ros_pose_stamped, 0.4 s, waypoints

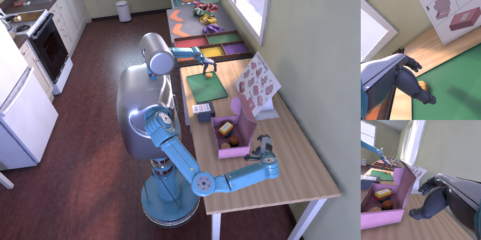R 507 -254 218, -12 61 -79, 61 67 42, 57, tips 15 11 124, 21 82 126, 4 83 125. L 450 623 89, 2 -1 -100, -94 -34 -1, 86, tips 15 4 125, 21 -97 126, 4 -97 125. Base. Camera 133 -968 1166, 2 72 -70, 99 -11 -9
right_pose: {position: {x: 0.5069, y: -0.2536, z: 0.2180}, orientation: {x: -0.289, y: -0.900, z: -0.285, w: 0.159}}
right_gripper: {position: 0.0567}
right_thumb: {thumb_x: 0.0150, thumb_y: 0.0110, thumb_z: 0.1243}
right_index: {index_x: 0.0213, index_y: 0.0825, index_z: 0.1255}
right_middle: {middle_x: 0.0039, middle_y: 0.0829, middle_z: 0.1250}
left_pose: {position: {x: 0.4501, y: 0.6227, z: 0.0891}, orientation: {x: 0.818, y: -0.575, z: 0.010, w: 0.000}}
left_gripper: {position: 0.0861}
left_thumb: {thumb_x: 0.0149, thumb_y: 0.0041, thumb_z: 0.1245}
left_index: {index_x: 0.0214, index_y: -0.0971, index_z: 0.1257}
left_middle: {middle_x: 0.0042, middle_y: -0.0970, middle_z: 0.1252}
base: {forward: 0.0000, left: 0.0000, turn_left: 0.000}

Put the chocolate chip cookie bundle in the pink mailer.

right_pose: {position: {x: 0.5072, y: -0.2536, z: 0.2177}, orientation: {x: -0.289, y: -0.900, z: -0.285, w: 0.159}}
right_thumb: {thumb_x: 0.0151, thumb_y: 0.0111, thumb_z: 0.1243}
right_index: {index_x: 0.0214, index_y: 0.0826, index_z: 0.1255}
right_middle: {middle_x: 0.0039, middle_y: 0.0828, middle_z: 0.1250}
left_pose: {position: {x: 0.4574, y: 0.6880, z: 0.0794}, orientation: {x: 0.863, y: -0.505, z: 0.001, w: 0.000}}
left_gripper: {position: 0.0859}
left_thumb: {thumb_x: 0.0150, thumb_y: 0.0033, thumb_z: 0.1244}
left_index: {index_x: 0.0214, index_y: -0.0966, index_z: 0.1256}
left_middle: {middle_x: 0.0042, middle_y: -0.0966, middle_z: 0.1251}
base: {forward: 0.0000, left: -0.0001, turn_left: 0.000}
